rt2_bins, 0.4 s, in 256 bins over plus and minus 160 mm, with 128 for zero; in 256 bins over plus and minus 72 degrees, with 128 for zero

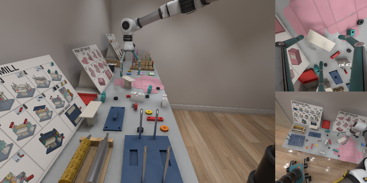R 356 -768 115, 0 1 -100, -24 97 1, 140, tips 0 -76 199, 66 38 200, -66 38 200. Base. Camera 633 127 364, -34 -86 -38, -93 35 5

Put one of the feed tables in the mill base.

0 127 124 125 127 127 129 52 128 128 128 128 128 128 128 128 128 128 128 128
